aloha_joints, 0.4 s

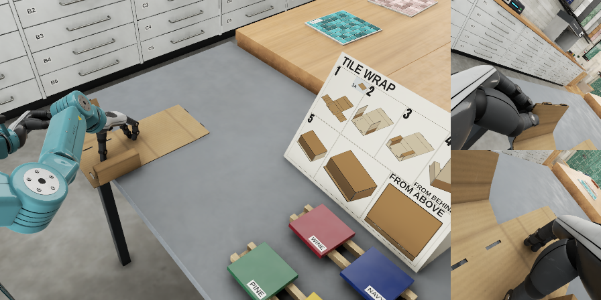R joints 60 9 -75 74 26 -61 50, 561 15 15, 2 1 -100, 95 31 2, 90, tips 13 -8 124, 21 98 127, 4 97 124. L joints 18 24 -63 106 125 86 -1, 473 149 61, 95 -25 -19, -23 -96 14, 0, tips 16 -41 124, 21 -54 125, 6 -52 125. Torso joints 352. Base. Camera 275 -833 775, 45 59 -68, 79 -61 0
[0.311, 0.418, -1.098, 1.846, 2.189, 1.510, -0.016, 0.00, 0.016, -0.041, 0.124, 0.021, -0.054, 0.125, 0.006, -0.052, 0.125, 1.054, 0.165, -1.304, 1.286, 0.459, -1.059, 0.877, 0.94, 0.013, -0.008, 0.124, 0.021, 0.098, 0.127, 0.004, 0.097, 0.124, 0.352, 0.000, 0.000, 0.000]

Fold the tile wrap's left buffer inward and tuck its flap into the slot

[0.434, 0.317, -1.300, 1.627, 1.906, 1.685, -0.542, 0.00, 0.020, -0.073, 0.106, 0.020, -0.031, 0.113, 0.005, -0.040, 0.118, 1.043, 0.162, -1.310, 1.264, 0.462, -1.045, 0.873, 0.95, 0.015, -0.007, 0.125, 0.021, 0.100, 0.126, 0.004, 0.101, 0.125, 0.351, 0.000, 0.000, 0.000]
